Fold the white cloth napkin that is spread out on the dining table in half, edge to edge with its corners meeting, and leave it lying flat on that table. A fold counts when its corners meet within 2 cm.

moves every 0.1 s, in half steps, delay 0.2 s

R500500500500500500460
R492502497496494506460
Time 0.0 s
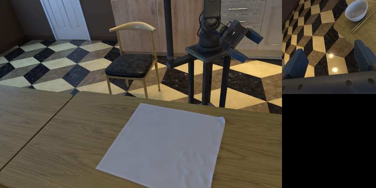C535 R595600436570545444428542444094

R480504492493486517460
R463506485487472531500
R446510478480460546460
R433516473478450554460
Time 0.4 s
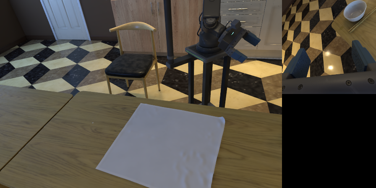C535 R591601435570550449431530434076

R425520470478446558460
R419524471478442560468
R416526470480438559500
R414528471484436557500
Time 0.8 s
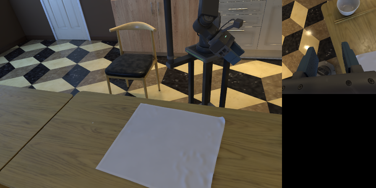C535 R576605429562570465457493410040

R411530470485434555500
R409532470487432554500
R405534471490432552500
R405534471494430550500
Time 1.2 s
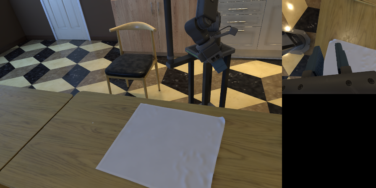C535 R557611423543589482511475404026

R403534470495428549500
R401534467497426548500
R399534468500426545500
R398536466505424542500
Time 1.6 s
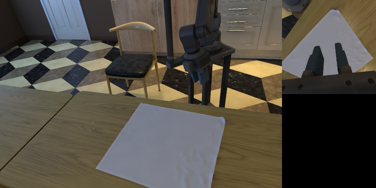C535 R536618416515599494564485425026

R397536464507424541500
R397534464511422539500
R398532461512422538500
R400532461516422537500
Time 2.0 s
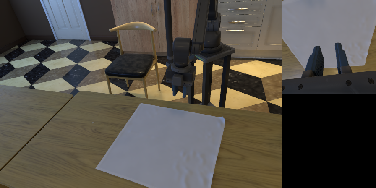C535 R514625409487599500595512471026

R399534459519424538500
R403534457522424536500
R404534456526424534500
R406532455528424533500
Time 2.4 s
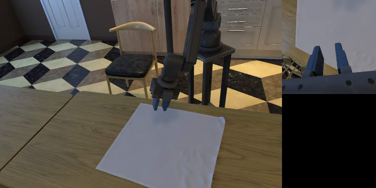C535 R493632400462593499589537528026

R410534453530426534500
R413534452533428535500
R416536453536428536500
R420536453538428535500
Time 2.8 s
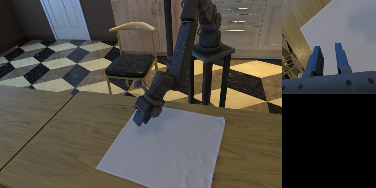C535 R476638392445583494556542571026

R422538452538430537500
R429538453538434537500
R436540456538438537500
R448536463532448533500
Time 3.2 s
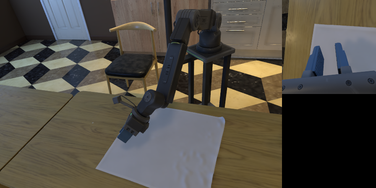C535 R457646381429569482496522598026

R462528472523460524500
R478516482512476514500
R490506494505490506500
R499502498
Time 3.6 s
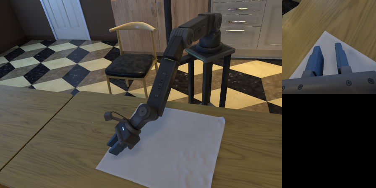C535 R449652375425559472466501594026

hold
hold
hold
R488506495498492501500
R474512488497484504500
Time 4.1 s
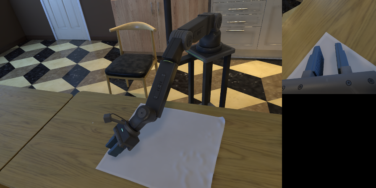C535 R449652375424559472465500594026

R460520487496478506500
R454526480498476505500
R461528484497480504500
R477526489497488504500
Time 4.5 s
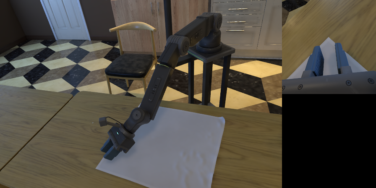C535 R441656372427556460452500588026

R488518495
hold
hold
hold
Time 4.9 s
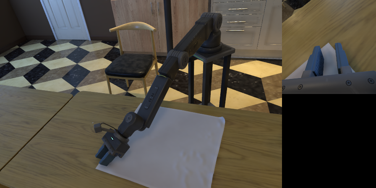C535 R438660370429554456447500585026

hold
R500504500
R500506500
R500508500
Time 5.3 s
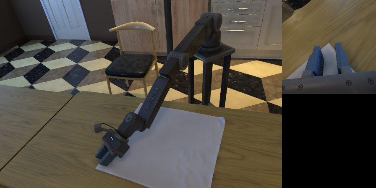C535 R438660370429554456447500585026

R500506500
R501508502
R503510501
hold
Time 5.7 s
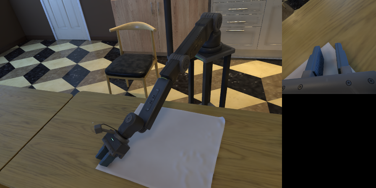C535 R438661370428554456447500585027

R503510501501500497497
R503510501501500497509
hold
hold
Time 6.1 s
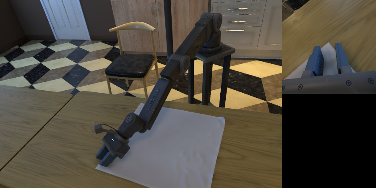C535 R438661370428554456447500585027

hold
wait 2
R501510502499500498493
hold
hold
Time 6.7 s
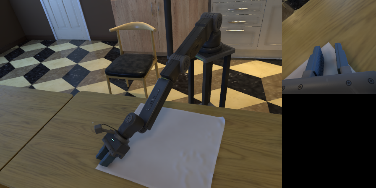C535 R438661370428554456447500585026

R502510504502500499500
hold
hold
R504510503501500497493
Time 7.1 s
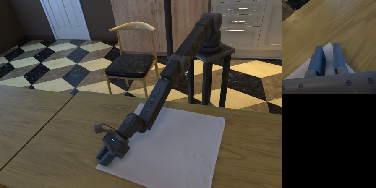C535 R438661370428554456447500585019

hold
hold
hold
R501510502499500498496
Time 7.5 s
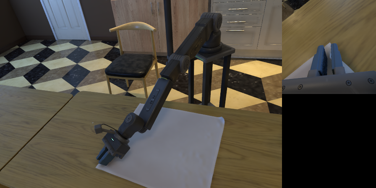C535 R438661370428554456447500585012

hold
hold
R504510503502500499497
hold
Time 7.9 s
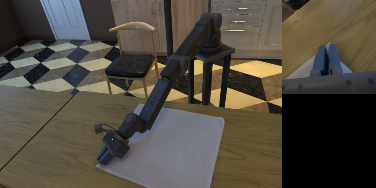C535 R438660370428554456447501585007

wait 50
R501508502
R501506502
R501502502
R500498500
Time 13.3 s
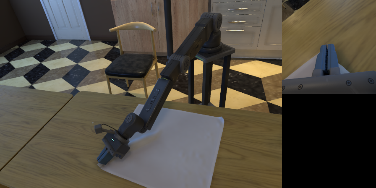C535 R438661370428554456448500585002

R498492501
R498488501
R500490500
hold
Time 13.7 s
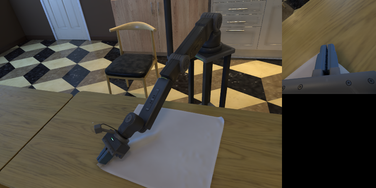C535 R438660370429555456447500585002

hold
hold
hold
R507494505497510495500
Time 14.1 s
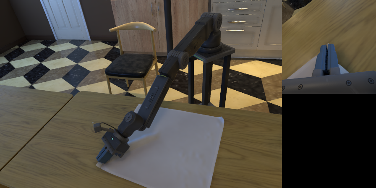C535 R438659370429555456448500585002

R515488513493524490500
R525480519486536485500
R530478525482542482500
R536474527476546483500
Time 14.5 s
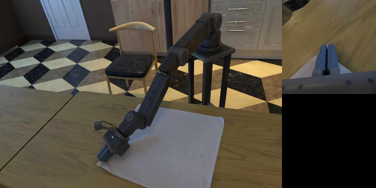C535 R440657371427556460455504589002

R541476529472546485500
R545476531470546486500
R546480533470546488500
R549486531469544491500
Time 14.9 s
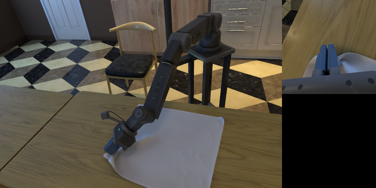C535 R447652377424559474486523596002

R552494532467544492500
R555502530467546492500
R558510531468546494500
R558516531468546494500
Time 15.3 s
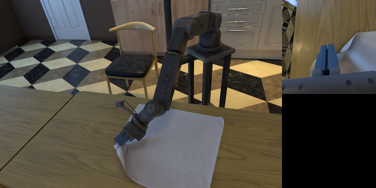C535 R459649384422561487522548585002

R559520533469546496500
R563522533469548496500
R564522535470548497500
R567518536470548499500
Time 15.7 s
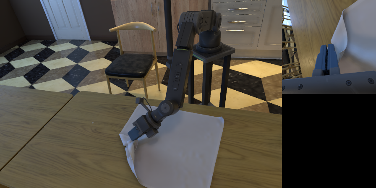C535 R471653391421562499549564560002

R569516539471546501500
R573512544471548501500
R575508552472548503500
R574504564475546504500
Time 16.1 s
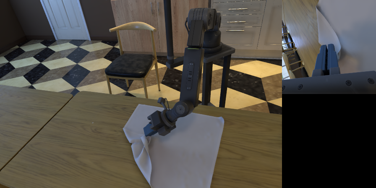C535 R486656399423563512564573525002

R567502576478544504500
R548500588482540504500
R528502596487534504500
R503502599493528504500
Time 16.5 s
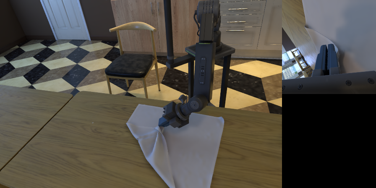C535 R501657413427564525564576490002

R482504598496522502500
R463504588498514501500
R453506572500510500500
R456504551502506499500
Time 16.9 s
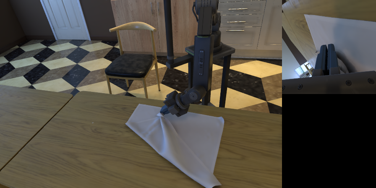C535 R500657434431564535559577474002

R467502532
R483502515
R493500504500502500500
R500500500
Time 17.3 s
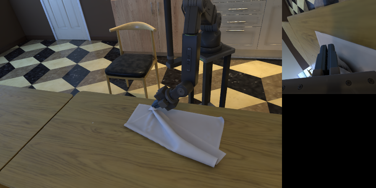C535 R492658444433564537558577472002

R500500500
hold
hold
hold
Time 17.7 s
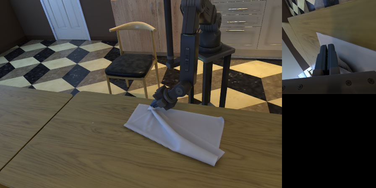C535 R492658444433564538558577472002

R488502508
R472502516503502501500
R458504523
R452504524502502504500
R455506522
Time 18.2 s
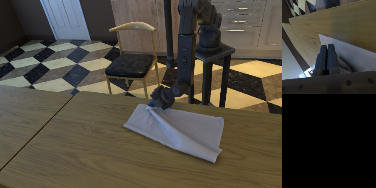C535 R486659447433563539557577472002

R465504515
R479502508
hold
hold
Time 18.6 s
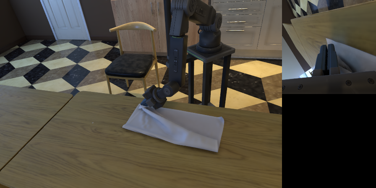C535 R479660450433562540556578472002

hold
hold
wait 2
R500500500500500500520
hold
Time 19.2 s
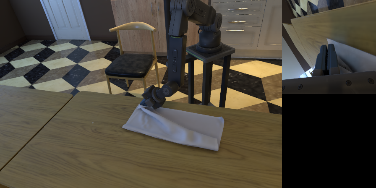C535 R479660450433562540556578472002

hold
hold
hold
hold
hold
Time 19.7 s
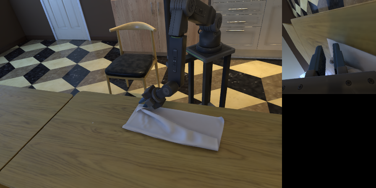C535 R479660450433562540556578472022

hold
R510486493500500500504
R522470487502496499500
R537460475507484496500
R546458466515470495500
